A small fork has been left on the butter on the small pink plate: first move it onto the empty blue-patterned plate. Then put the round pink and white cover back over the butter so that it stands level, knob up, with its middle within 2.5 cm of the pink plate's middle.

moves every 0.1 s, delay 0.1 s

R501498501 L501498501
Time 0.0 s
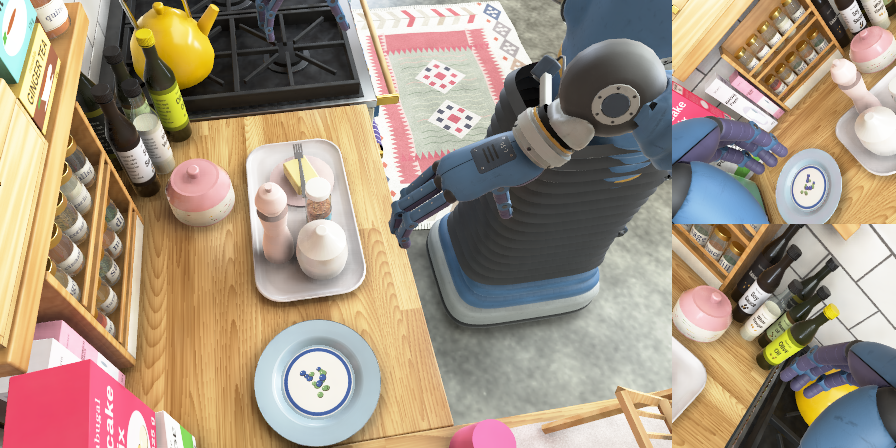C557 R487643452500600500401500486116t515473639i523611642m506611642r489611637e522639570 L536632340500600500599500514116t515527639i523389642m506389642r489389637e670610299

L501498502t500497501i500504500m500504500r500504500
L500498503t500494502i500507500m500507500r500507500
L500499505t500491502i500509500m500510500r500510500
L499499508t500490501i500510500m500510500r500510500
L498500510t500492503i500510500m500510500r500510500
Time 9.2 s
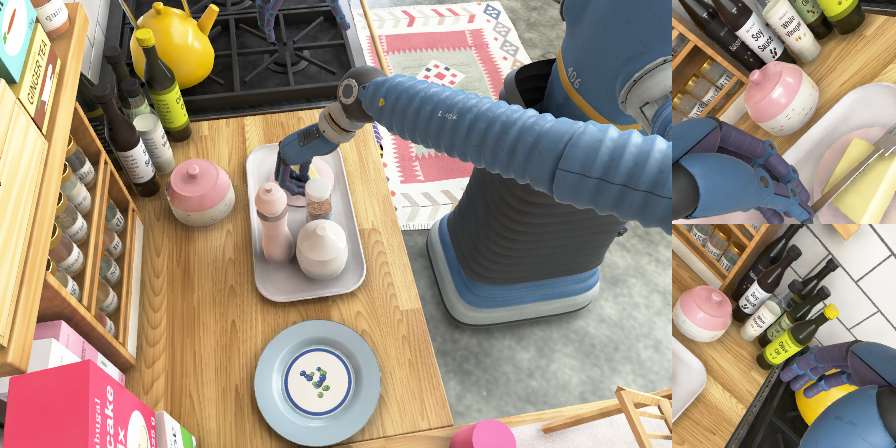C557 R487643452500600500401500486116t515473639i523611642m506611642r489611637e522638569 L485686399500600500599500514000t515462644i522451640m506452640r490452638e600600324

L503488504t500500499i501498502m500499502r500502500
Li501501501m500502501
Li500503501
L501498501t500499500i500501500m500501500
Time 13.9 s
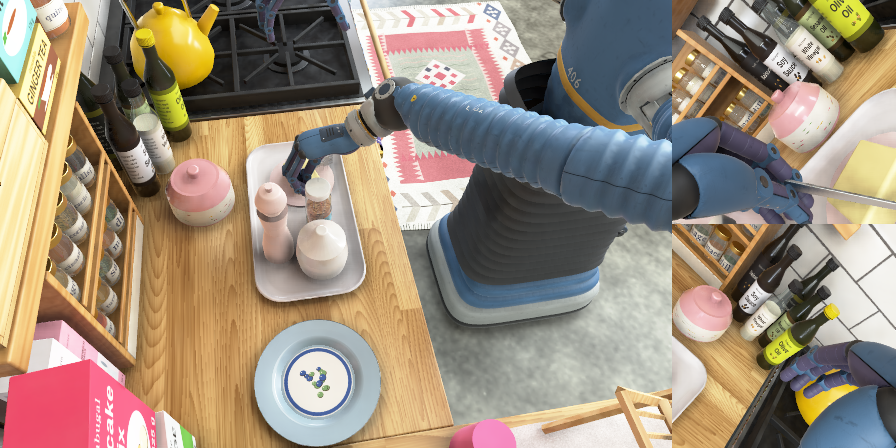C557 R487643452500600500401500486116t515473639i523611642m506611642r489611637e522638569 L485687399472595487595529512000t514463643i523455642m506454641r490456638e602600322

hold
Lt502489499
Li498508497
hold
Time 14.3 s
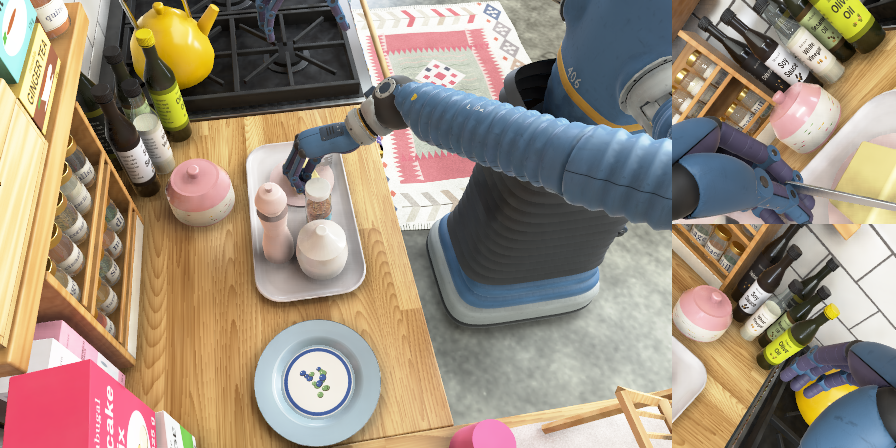C557 R487643452500600500401500486116t515473639i523611642m506611642r489611637e522638569 L485687399472595488595529512000t514464643i523456643m506455641r490458638e602600322

hold
L501499502m500504499
L501499503t502488499
L502500504
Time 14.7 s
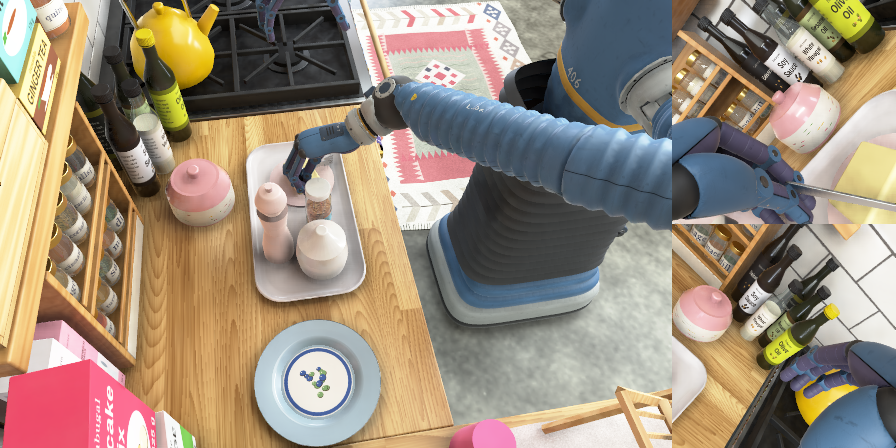C557 R487643452500600500401500486116t515473639i523611642m506611642r489611637e522638569 L485687399472595487595529512000t514464643i524457643m506455642r490458638e602600322

L503500504
L503501503
L502501503
L502500503
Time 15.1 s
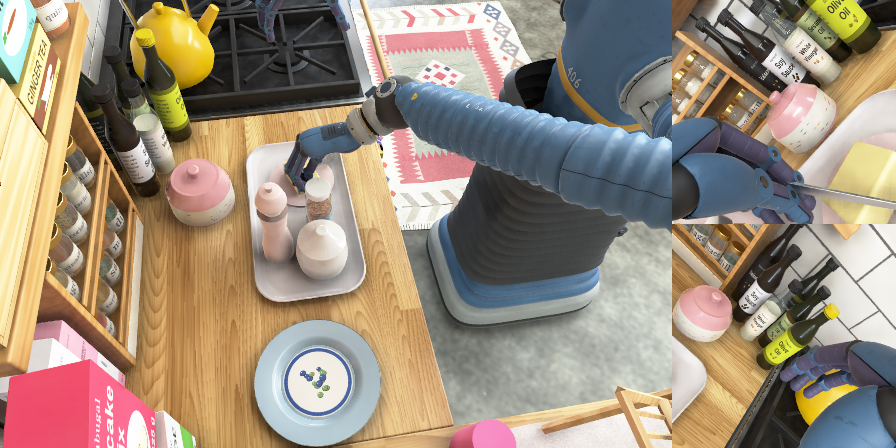C557 R487643452500600500401500486116t515473639i523611642m506611642r489611637e522638569 L486688400472595487595529512000t514464643i524457643m506455642r490458638e601600323

L502500502
hold
L501499501
hold
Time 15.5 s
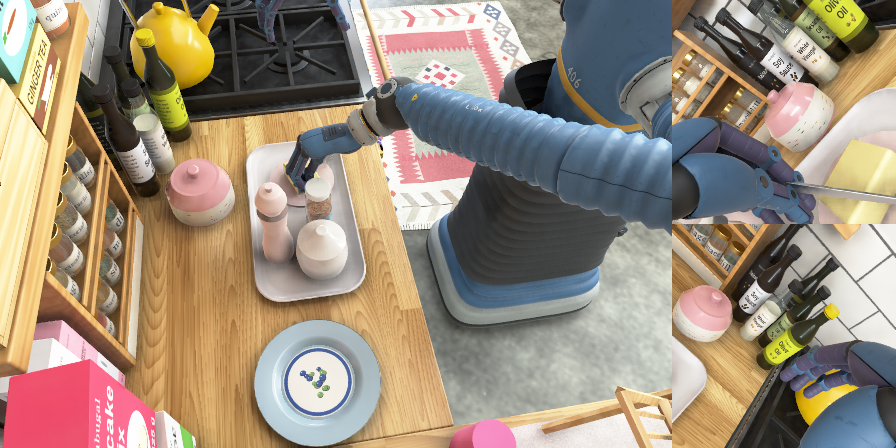C557 R487643452500600500401500486116t515473639i523611642m506611642r489611637e522638569 L486689400472595488595529512000t514464643i524457643m506455642r490458638e601600323

hold
Lt499505501i500495501m499495500r501495500
Lt499508501
Lt499509500i500495500m500495499r500495500
Lt500501499i499495500m500495499r500495500
Lt500497499i499499499m500495499r500495499
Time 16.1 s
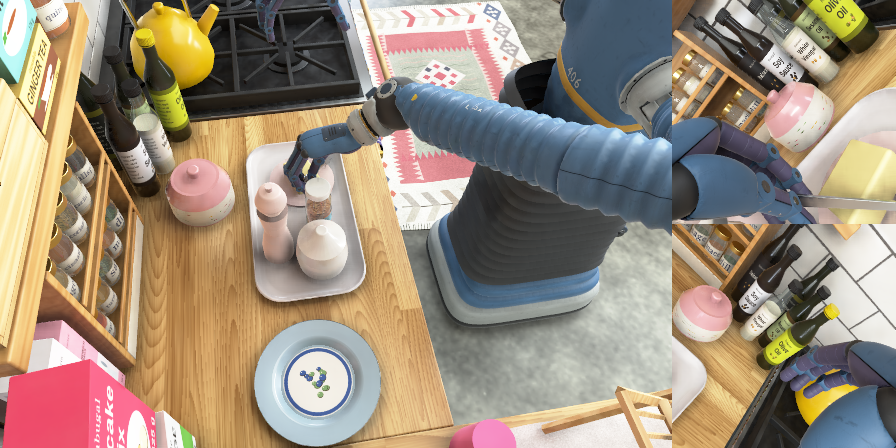C557 R487643452500600500401500486116t515473639i523611642m506611642r489611637e522638569 L486689400472595488595529512005t513471644i524452643m506450641r490453637e601600323

Lt500496500i499502498m500494501r500495499
Lt500499500i500504497m500493501r499495499
Li500505497m500493501r499494500
Lt501498500i499506497r500493501
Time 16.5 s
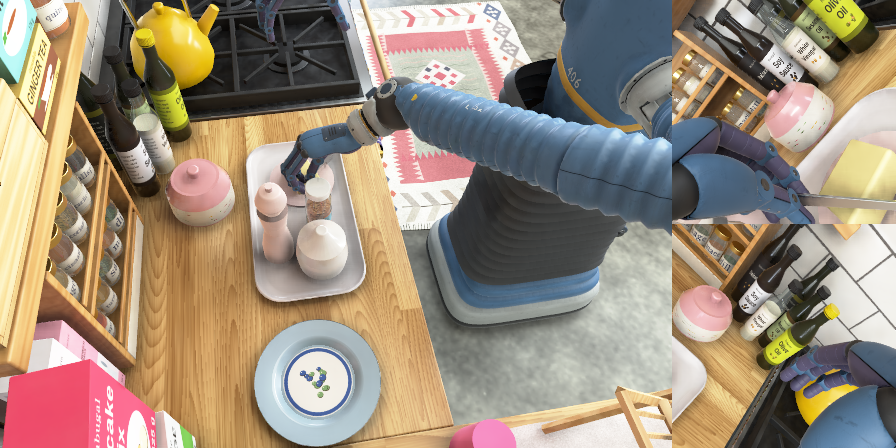C557 R487643452500600500401500486116t515473639i523611642m506611642r489611637e522638569 L486689400472595487595529512006t513468644i523451641m506443641r490447636e601600323

Lt501497500i498507497r500493501
Lt501496499i498507496
Lt501495499i498508496
Lt501494499
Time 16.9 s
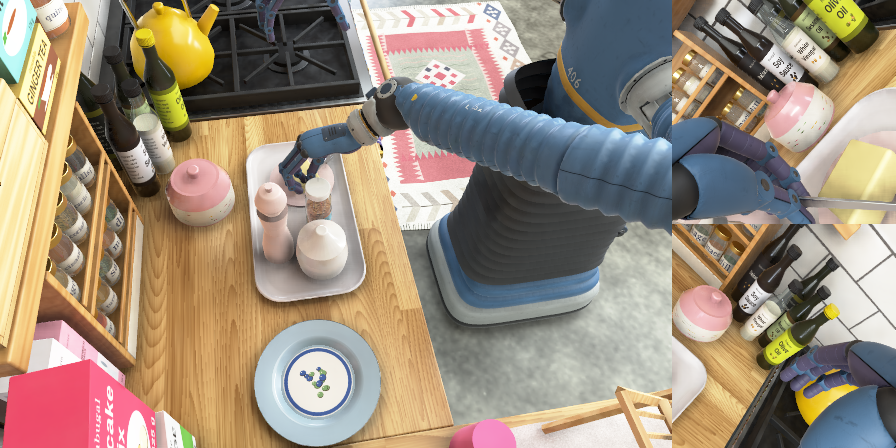C557 R487643452500600500401500486116t515473639i523611642m506611642r489611637e522638569 L486689400472595487595529512007t513468644i522454640m506438642r490438637e601600323

hold
L502499501
L502501500
L502502500
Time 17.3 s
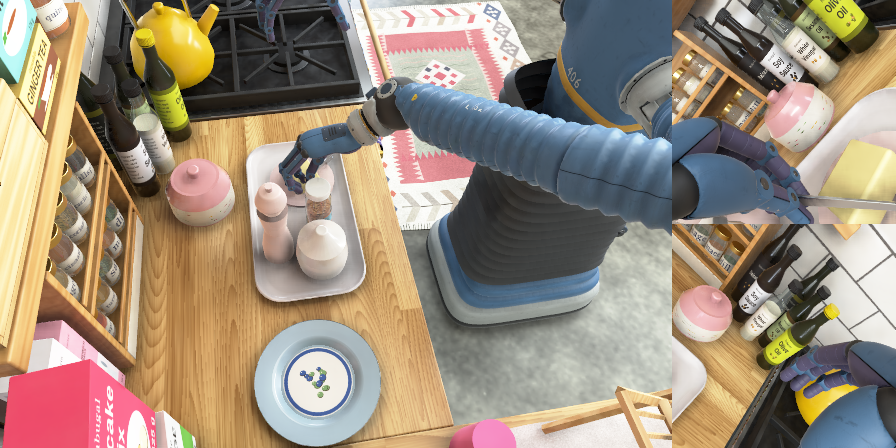C557 R487643452500600500401500486116t515473639i523611642m506611642r489611637e522638569 L486689400472595487595529512006t513466643i522453640m506438642r490438637e601600323

L502502499
L502502499
L502502500
hold
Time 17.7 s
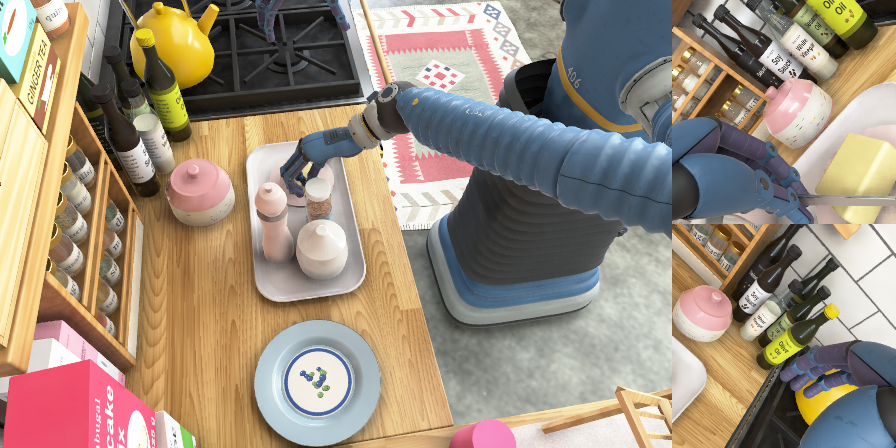C557 R487643452500600500401500486116t515473639i523611642m506611642r489611637e522638569 L487691400472595488595529512006t513466643i522453640m506438642r490438637e601601322

L501499501
hold
hold
Lt499508501i500501500
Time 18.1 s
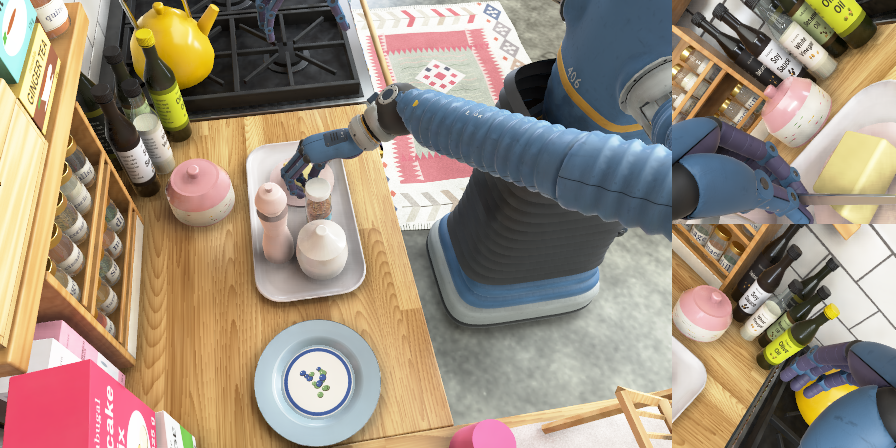C557 R487643452500600500401500486116t515473639i523611642m506611642r489611637e522638569 L487691400472595488595529512005t513466643i522453640m506438642r490438637e601601322

Lt498512501i500502500
Lt498514500i500503499
Lt499505500i500501499
Lt501495500i500499500
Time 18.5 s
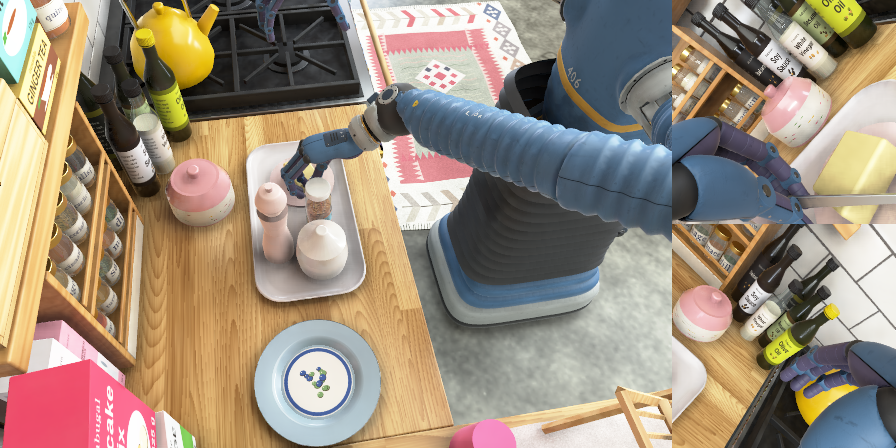C557 R487643452500600500401500486116t515473639i523611642m506611642r489611637e522638569 L487691400472595488595529512016t511478644i522455640m506438642r490438637e601602322

Lt501492500
hold
Lt501494499
Lt501497500
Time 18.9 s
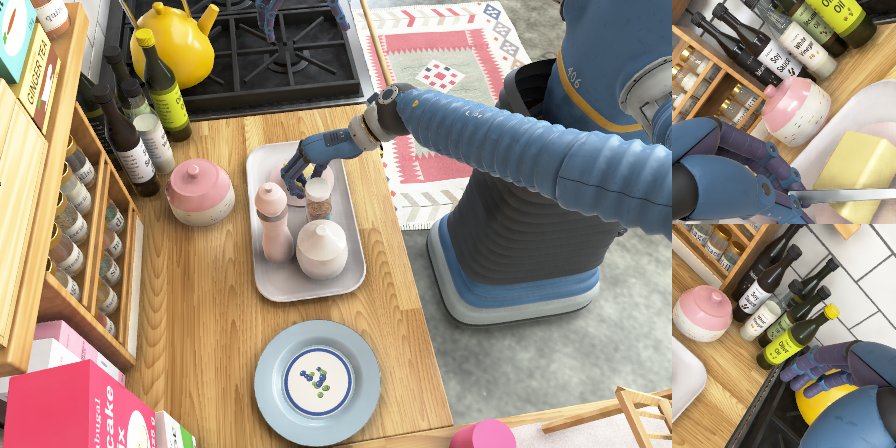C557 R487643452500600500401500486116t515473639i523611642m506611642r489611637e522638569 L487691400472595487595529512011t512472644i523454640m506438642r490438637e601602322

Lt500499500
hold
Lt500501500
hold
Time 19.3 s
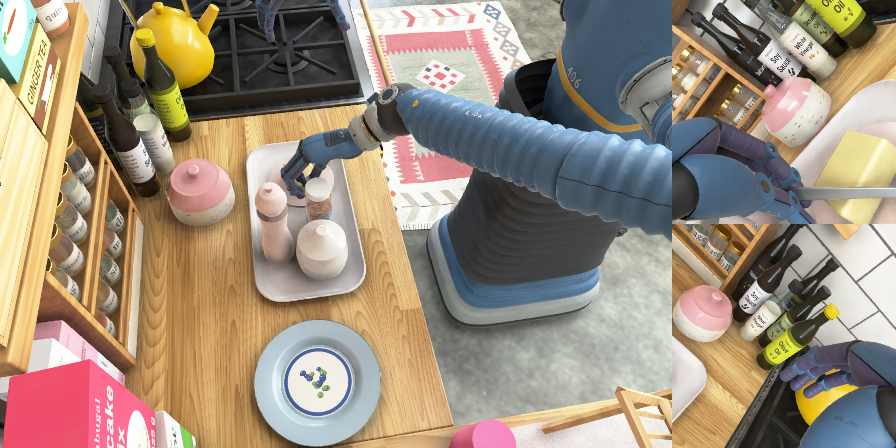C557 R487643452500600500401500486116t515473639i523611642m506611642r489611637e522638569 L487691400472595487595529512009t512470644i523454640m506438642r490438637e601602322

L501498501500501500500
hold
L501498502499501499500
L501497503498502499500
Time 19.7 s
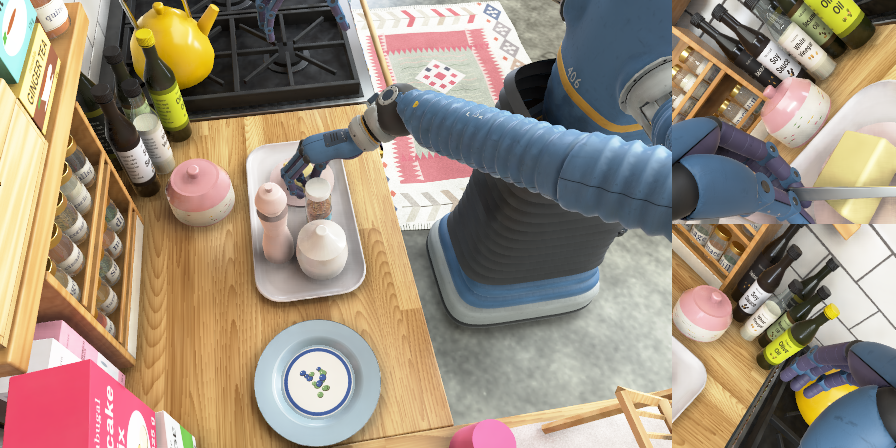C557 R487643452500600500401500486116t515473639i523611642m506611642r489611637e522638569 L487691400472595488595529511009t512470644i523454640m506438642r490438637e601602322

L500497503497503498500e495503501
L500497503497504498500e494508499
L500498504497505497500e494507499
L500498505496506497500e493507500
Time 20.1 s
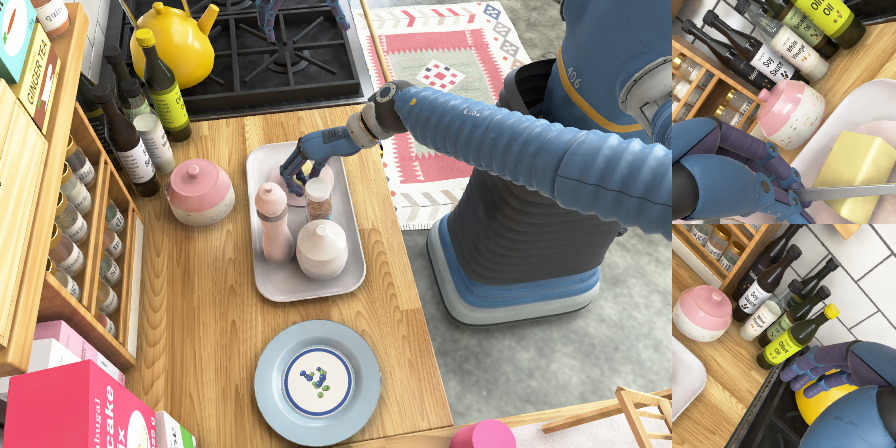C557 R487643452500600500401500486116t515473639i523611642m506611642r489611637e522638569 L487691400474595485596527506009t512470644i523454640m506438642r490438637e600602322

L500497505495506497500e493504502
L500497505495506496500
L500497505495507496500
L500497504495507496500e494499505
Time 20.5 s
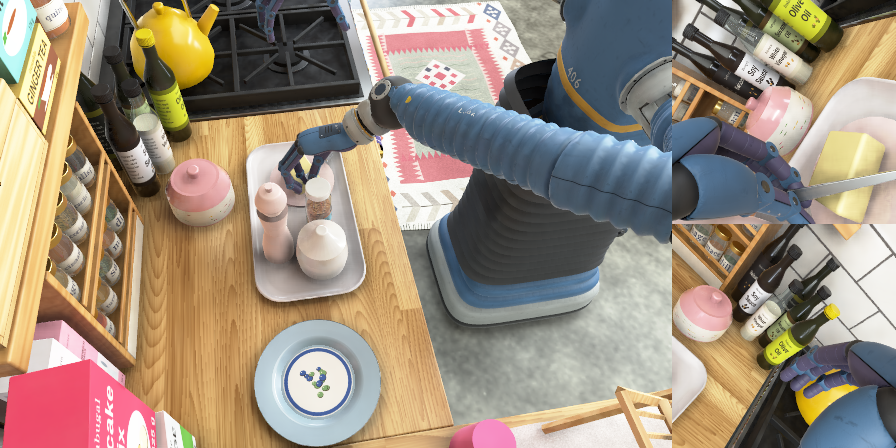C557 R487643452500600500401500486116t515473639i523611642m506611642r489611637e522638569 L487691402478596481598522496009t512470644i523454640m506438642r490438637e599602323

L500497504494507495500e492508500
L500497504494508495500e491511499
L500498504495508496500
L501497504495507496500
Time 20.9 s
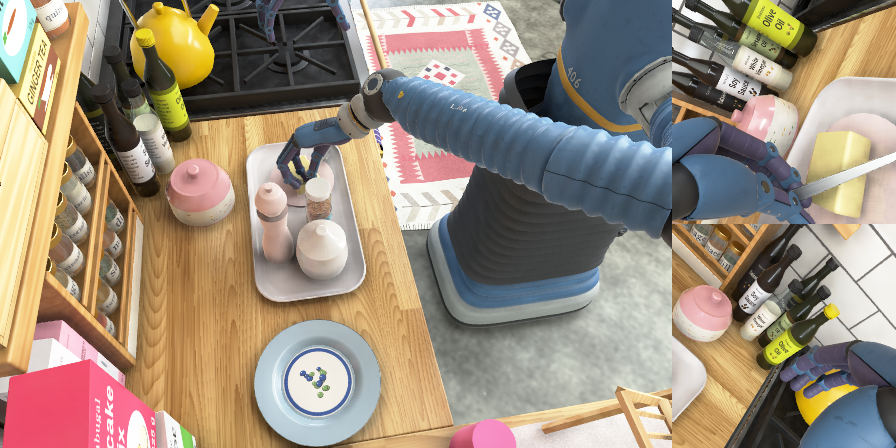C557 R487643452500600500401500486116t515473639i523611642m506611642r489611637e522638569 L487691403482595475598514483009t512470644i523454640m506438642r490438637e597604323

L501497504495506496500
L500497504495506496500e492503503
L500498502496506497500e492510499
L500499500497505497500i499500500e493511498
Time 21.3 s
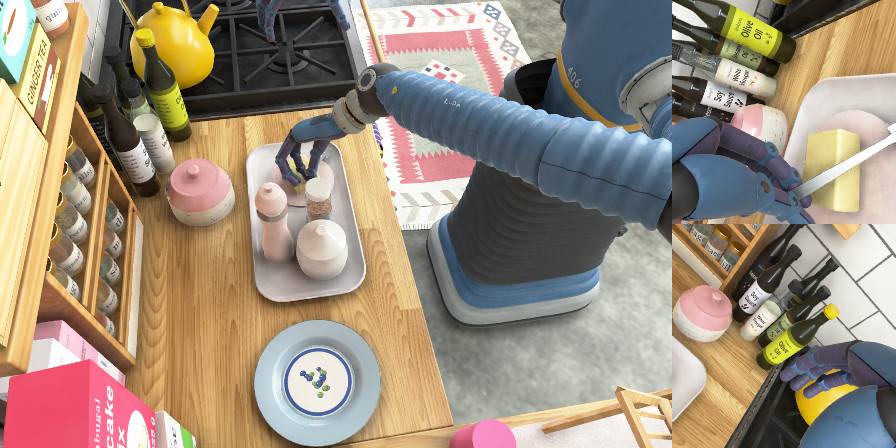C557 R487643452500600500401500486116t515473639i523611642m506611642r489611637e522638569 L487690404485594470596507473009t512470644i523454640m506438642r490438637e596602325

L500498501497504497500
L500498501497503498500t500499500e494504502
L500498502498503499500
L501499502499502499500t500499500i501501500
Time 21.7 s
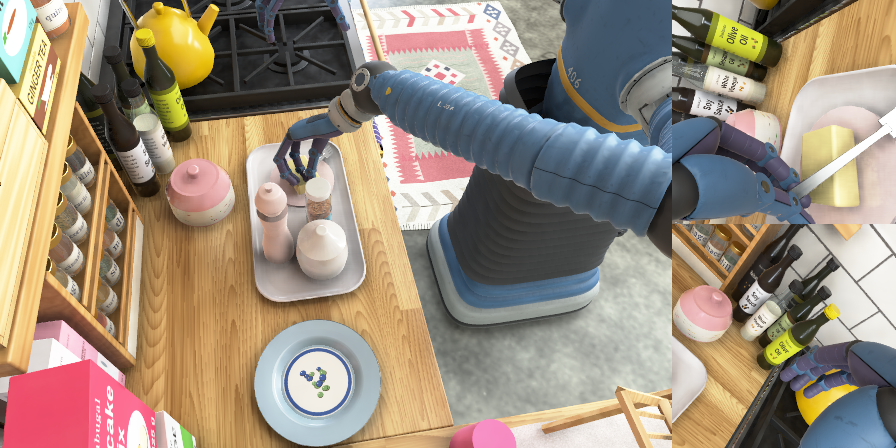C557 R487643452500600500401500486116t515473639i523611642m506611642r489611637e522638569 L486690403487593466594502466010t512470644i522454640m506438642r490438637e595604324

hold
hold
Li501501499
Li500501499
